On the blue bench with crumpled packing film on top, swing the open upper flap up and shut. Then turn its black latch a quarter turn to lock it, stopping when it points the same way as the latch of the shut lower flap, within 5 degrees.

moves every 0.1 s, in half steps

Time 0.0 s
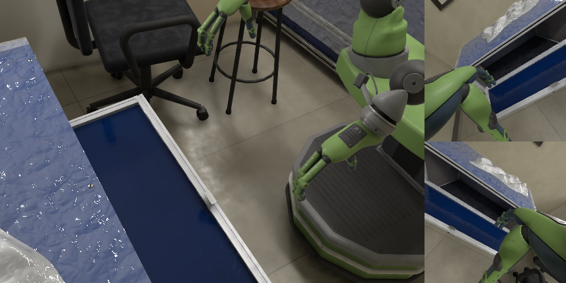C549 R521672487500600500414500449118t515472641i523610644m506610644e602571561 L568678386500600500586500551118t515527641i523390644m506390644e673573399

R503498501 L503498501
Rt508505502i500504499m500501500
Rt539529504i501518494m500510500
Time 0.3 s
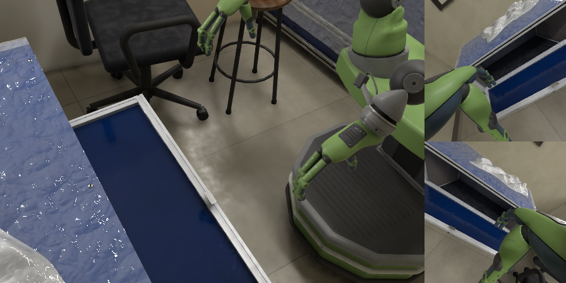C549 R521672487500600500414500449118t516473641i523611644m506611644e602571561 L568678386500600500586500551118t515527641i523390644m506390644e673573399

Rt569568490i502530487m499534495
Rt565603465i503544473m498543490
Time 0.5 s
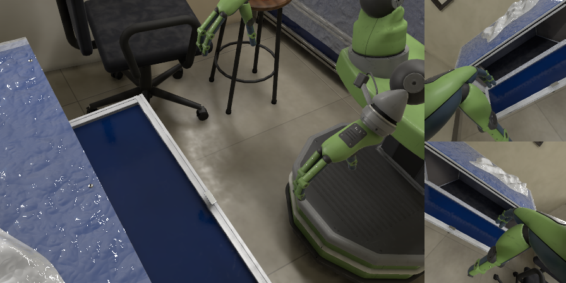C549 R521672487500600500414500449112t554498644i524627638m506623644e602571561 L568678386500600500586500551118t515527641i523390644m506390644e673573399

Rt520616445m498548478
Rt481588452i502519484m499527483
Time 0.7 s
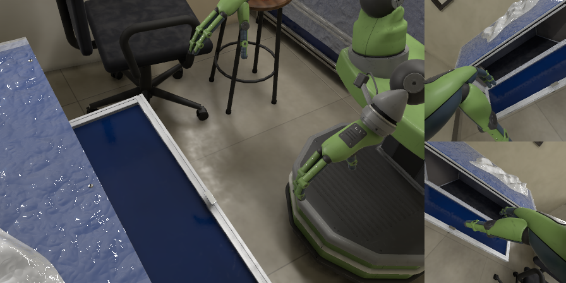C549 R521672487500600500414500449067t595573612i526655620m505656634e602571561 L568678386500600500586500551118t515527641i523390644m506390644e673573399

Ri501507492m500515488
Rm500507493
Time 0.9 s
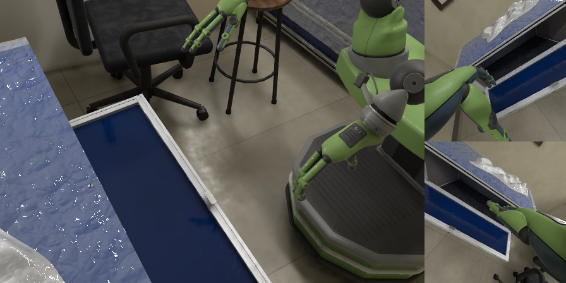C549 R521672487500600500414500449032t571617587i527660615m504669623e602571561 L568678386500600500586500551118t515527641i523390644m506390644e673573399

Rt491505498
R501506502500498500500
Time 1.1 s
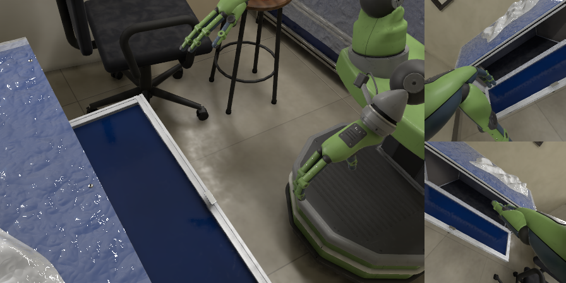C549 R521672487500600500414500449032t565621585i527662612m504673619e602571561 L568678386500600500586500551118t515527641i523390644m506390644e673573399

R500516506500496500500
R497538516500490500500
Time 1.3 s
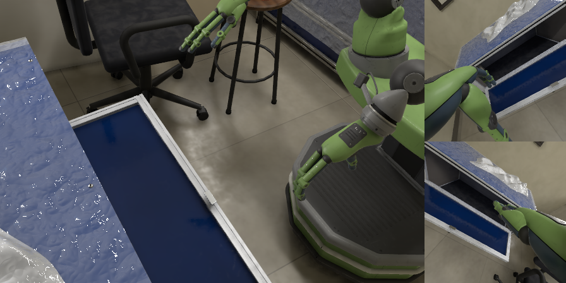C549 R521673487500600500415500448031t562622585i527662612m504674619e601571561 L568678386500600500586500551118t515527641i523390644m506390644e673573399

R493562525500484500500
R492580532500480500500
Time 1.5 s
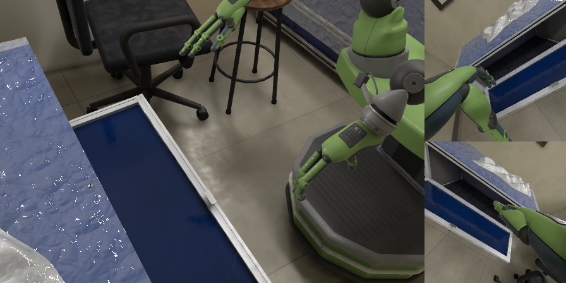C549 R520678489500600500417500444031t562622585i527662612m504674619e599572560 L568678386500600500586500551118t515527641i523390644m506390644e673573399

R491588537500478500500
R493588536500478500500
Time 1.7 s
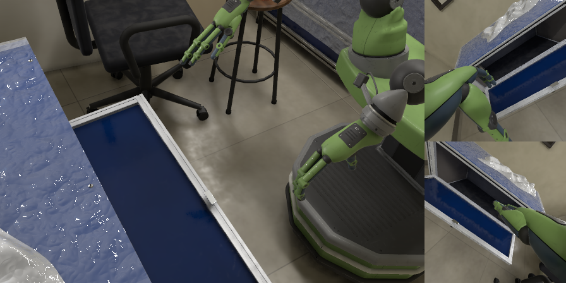C549 R519686492501600500421501439031t562622585i527662612m504674619e595573559 L568678386500600500586500551118t515527641i523390644m506390644e673573399

R493578532501482502500
R496564527499486503500
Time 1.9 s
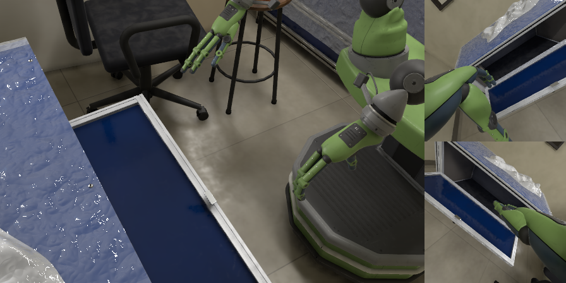C549 R518694495500600500425501434031t562622585i527662612m504674619e591575559 L568678386500600500586500551118t515527641i523390644m506390644e673573399

R496550520498488501500
R496546520500488500500
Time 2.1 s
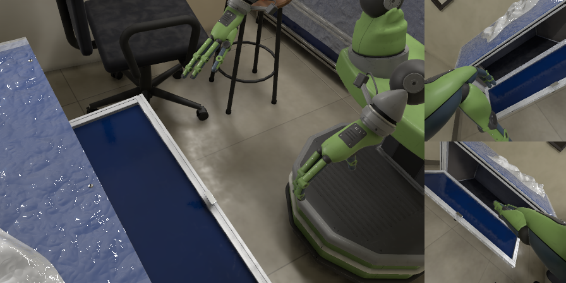C549 R518699497500600500427500431031t562622585i527662612m504674619e587577560 L568678386500600500586500551118t515527641i523390644m506390644e673573399

R496544520500490500500
R495560525500488500500
